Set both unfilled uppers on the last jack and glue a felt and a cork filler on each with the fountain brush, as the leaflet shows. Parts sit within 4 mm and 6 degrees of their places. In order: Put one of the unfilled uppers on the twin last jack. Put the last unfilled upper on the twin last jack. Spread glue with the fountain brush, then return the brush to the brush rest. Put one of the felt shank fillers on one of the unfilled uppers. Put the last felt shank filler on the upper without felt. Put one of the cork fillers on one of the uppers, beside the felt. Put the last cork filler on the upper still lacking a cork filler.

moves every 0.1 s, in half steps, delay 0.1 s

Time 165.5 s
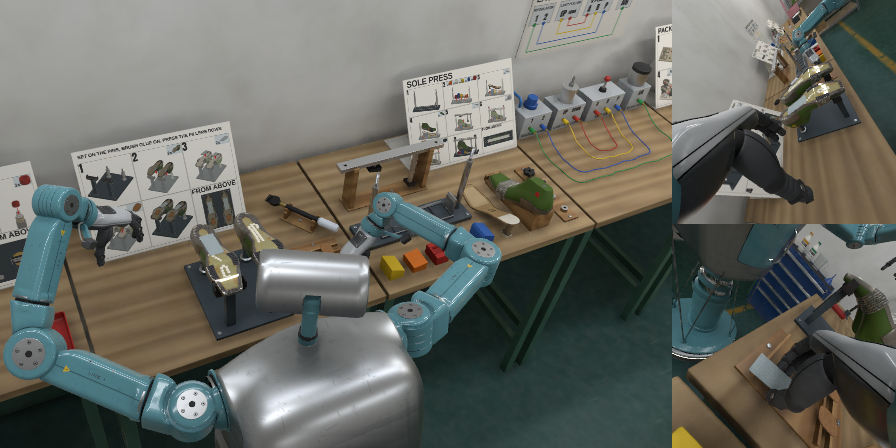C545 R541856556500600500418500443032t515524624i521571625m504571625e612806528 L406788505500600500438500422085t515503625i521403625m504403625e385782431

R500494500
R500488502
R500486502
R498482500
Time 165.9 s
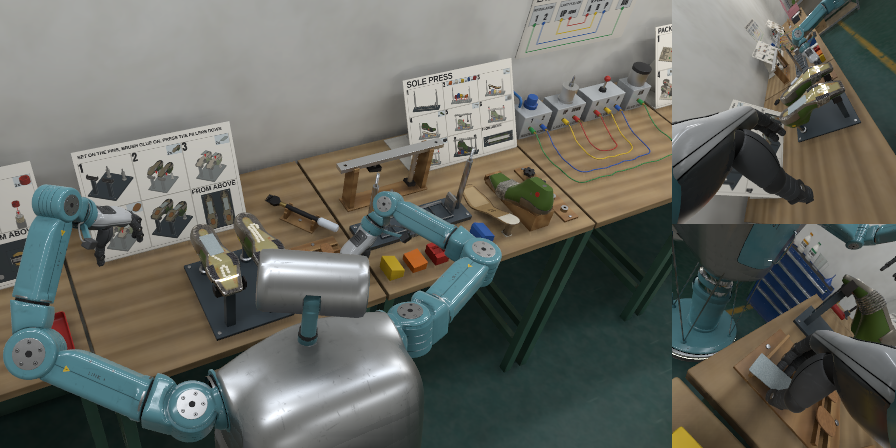C545 R541854556500600500418500443032t515524624i521571625m504571625e612805528 L406788505500600500438500422085t515503625i521403625m504403625e385782431

R498480498
R500478498
R500476500
R500484500
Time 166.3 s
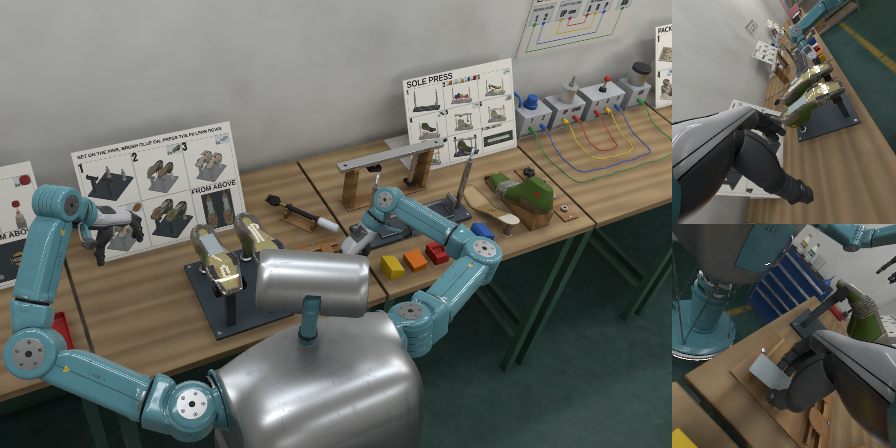C545 R540850556500600500418500443032t515524624i521571625m504571625e612804528 L406788505500600500438500422085t515503625i521403625m504403625e385782431

hold
hold
R498486500
R496470498
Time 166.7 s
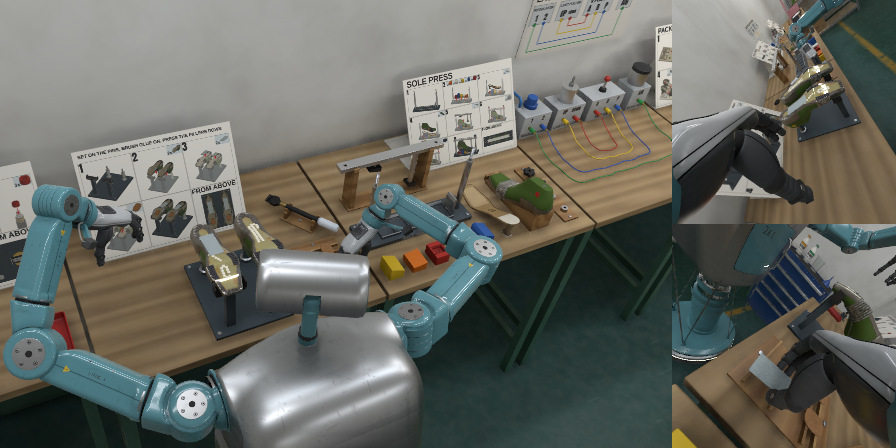C545 R540848556500600500418500443032t515524624i521571625m504571625e612804528 L406788505500600500438500422085t515503625i521403625m504403625e385782431

R494460498498500498500
R490456500
R486452504498502500500
R482448504498502500500
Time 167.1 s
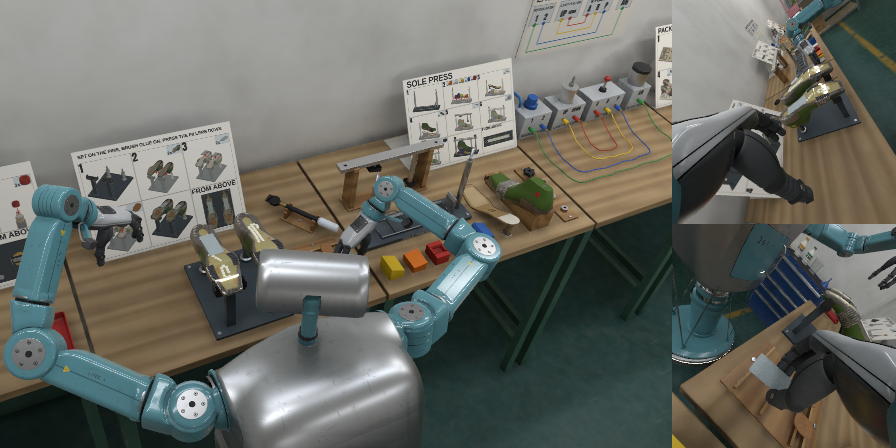C545 R539840556501600499418500443032t515524624i521571625m504571625e610802529 L406788505500600500438500422085t515503625i521403625m504403625e385782431

R478442502496502498500
R474438503496502498500e470476521
R468440503496502498500
R462444501496502496500
